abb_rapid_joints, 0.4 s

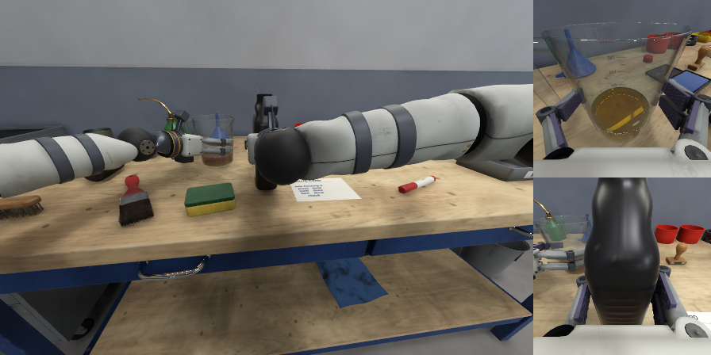R joints 146 23 73 109 34 78 100, 601 -54 102, 98 -1 -20, -1 -100 0, 56. L joints 132 29 73 65 104 11 2, 742 89 65, 81 -53 -24, -55 -84 -1, 114. Torso joints 343. Camera 173 -10 225, 89 -10 -45, -11 -99 0
T_ROB_R: MoveAbsJ [146.4,22.9,73.1,108.8,33.9,77.6,100.0], vmax, fine, tool0;
T_ROB_R: g_MoveTo 55.9;
T_ROB_L: MoveAbsJ [132.1,28.7,72.8,64.6,103.7,10.9,2.1], vmax, fine, tool0;
T_ROB_L: g_MoveTo 113.9;
Set_torso [342.8];

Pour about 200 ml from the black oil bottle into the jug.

T_ROB_R: MoveAbsJ [146.5,23.0,73.1,108.8,34.1,77.5,99.9], vmax, fine, tool0;
T_ROB_R: g_MoveTo 96.1;
T_ROB_L: MoveAbsJ [132.1,28.7,72.7,64.6,103.7,10.9,2.2], vmax, fine, tool0;
T_ROB_L: g_MoveTo 120.0;
